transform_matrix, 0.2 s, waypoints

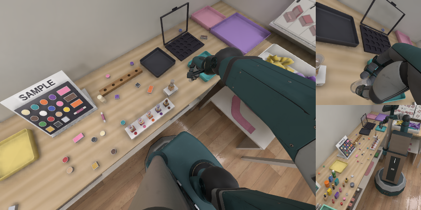R 311 368 154, -2 -2 -100, 60 80 -2, 13, tips 16 33 124, 22 60 125, 4 60 125. Base. Head 52 69. Camera -25 217 606, 23 28 -93, 78 -62 0
matrix: -0.802 0.597 -0.018 0.311 0.597 0.802 -0.017 0.368 0.004 -0.024 -1.000 0.154; gripper: 0.013; thumb: 0.016 0.033 0.124; index: 0.022 0.060 0.125; middle: 0.004 0.060 0.125
base: 0.000 0.000 0.000
head: 0.900 1.200

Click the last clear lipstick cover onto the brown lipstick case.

matrix: -0.851 0.525 -0.029 0.259 0.525 0.851 -0.020 0.364 0.014 -0.033 -0.999 0.155; gripper: 0.000; thumb: 0.018 0.055 0.116; index: 0.021 0.046 0.119; middle: 0.004 0.052 0.122
